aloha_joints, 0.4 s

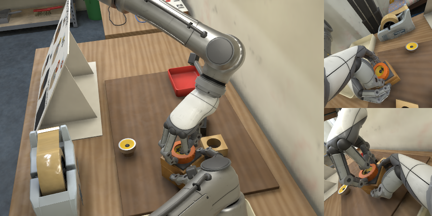R joints 26 3 -28 57 84 -43 -12, 574 108 50, -36 79 -50, 91 41 0, 66, tips 12 10 134, 25 91 135, 7 92 135, -11 92 131. L joints 60 25 -79 63 105 -83 -116, 569 119 97, 1 2 -100, 93 36 1, 50, tips 13 -18 134, 26 -85 135, 7 -84 135, -11 -44 67. Torso joints 941. Base. Camera 340 -431 668, 25 75 -61, 93 -35 -5
[1.047, 0.441, -1.373, 1.104, 1.839, -1.452, -2.025, 0.48, 0.013, -0.018, 0.134, 0.026, -0.085, 0.135, 0.007, -0.084, 0.135, -0.011, -0.044, 0.067, 0.458, 0.045, -0.488, 0.997, 1.462, -0.758, -0.203, 0.63, 0.012, 0.010, 0.134, 0.025, 0.091, 0.135, 0.007, 0.092, 0.135, -0.011, 0.092, 0.131, 0.941, 0.000, 0.000, 0.000]

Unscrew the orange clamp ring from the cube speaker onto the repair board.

[0.920, 0.700, -1.342, 1.467, 1.775, -0.864, -1.191, 0.34, 0.015, -0.045, 0.128, 0.025, -0.072, 0.134, 0.006, -0.071, 0.132, -0.011, -0.045, 0.062, 0.461, 0.041, -0.484, 0.980, 1.468, -0.756, -0.220, 0.49, 0.015, 0.055, 0.123, 0.024, 0.065, 0.131, 0.006, 0.078, 0.133, -0.011, 0.085, 0.131, 0.942, 0.000, 0.000, 0.000]
